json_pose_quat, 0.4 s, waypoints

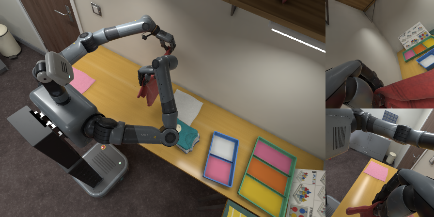R 421 -139 1277, -26 -2 -96, -8 100 0, 0, tips 15 39 124, 24 50 125, 6 50 126, -13 48 121. L 737 -82 1278, 14 -31 -94, -40 85 -34, 0, tips 16 -44 121, 25 -59 124, 6 -58 124, -13 -54 121. Base. Camera -64 -559 2115, 45 24 -86, 63 -77 11
{"right": {"position": [0.421, -0.139, 1.277], "rotation": [0.132, 0.042, -0.990, 0.006], "gripper": 0.000, "thumb": [0.015, 0.039, 0.124], "index": [0.024, 0.050, 0.125], "middle": [0.006, 0.050, 0.126], "ring": [-0.013, 0.048, 0.121]}, "left": {"position": [0.737, -0.082, 1.278], "rotation": [0.036, -0.212, 0.961, -0.171], "gripper": 0.000, "thumb": [0.016, -0.044, 0.121], "index": [0.025, -0.059, 0.124], "middle": [0.006, -0.058, 0.124], "ring": [-0.013, -0.054, 0.121]}, "base": [0.000, 0.000, 0.000]}

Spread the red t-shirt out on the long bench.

{"right": {"thumb": [0.023, 0.079, 0.102], "index": [0.022, 0.026, 0.112], "middle": [0.006, 0.038, 0.119]}, "left": {"position": [0.737, -0.082, 1.279], "thumb": [0.022, -0.072, 0.105], "index": [0.023, -0.038, 0.115], "middle": [0.006, -0.050, 0.119]}}
